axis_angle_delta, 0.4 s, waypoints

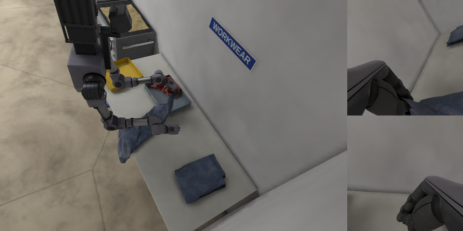R 582 -179 986, 31 45 -84, 95 -7 31, 0, tips 11 48 121, 20 43 122, 5 52 126, -11 51 122, -29 52 109. L 604 140 1006, 31 -12 -94, -87 36 -33, 0, tips 11 -42 123, 21 -49 125, 5 -52 127, -11 -47 122, -28 -48 109. Base. Camera 261 -1039 2415, 18 55 -81, 98 -9 16

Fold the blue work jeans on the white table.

right position: 0.0 -0.1 0.0; rotation: -0.56 -0.80 -0.23 0.3; thumb: 0.7 2.4 -1.4; index: -0.1 -1.0 -0.6; middle: 0.0 -1.1 -0.6; ring: 0.0 0.0 0.0; little: 0.0 0.0 0.0
left position: 0.1 -0.1 0.0; rotation: -0.18 -0.98 -0.07 0.9; thumb: 0.9 -3.3 -1.8; index: -0.2 2.1 -1.1; middle: 0.0 1.3 -0.7; ring: -0.1 -0.1 0.0; little: 0.0 -0.1 0.1
base: -4.1 9.6 -6.5
